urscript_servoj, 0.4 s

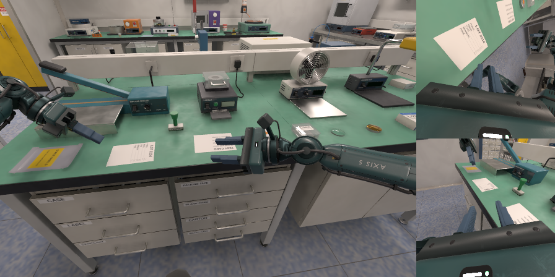R joints 65 63 -79 117 -71 14 -53, 481 -92 949, 45 85 -28, 88 -37 29, 44. L joints 73 40 -53 55 -68 97 -23, 571 242 956, -7 -73 -68, -60 -51 62, 14. Torso joints 327. Head -8 37. Camera 115 -13 1269, 79 -11 -60, -14 -99 0
servoj([1.1335, 1.1034, -1.3748, 2.0482, -1.2408, 0.2443, -0.9302]) # right
rq_move(152) # right
servoj([1.2730, 0.6948, -0.9245, 0.9516, -1.1906, 1.6924, -0.3960]) # left
rq_move(223) # left
set_torso([0.327])
set_head([-0.1420, 0.6453])

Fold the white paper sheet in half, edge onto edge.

servoj([1.2781, 1.0463, -1.6911, 2.0708, -1.1565, -0.1619, -0.7195]) # right
servoj([1.3610, 0.5963, -0.9988, 0.8025, -1.3047, 1.7541, -0.5819]) # left
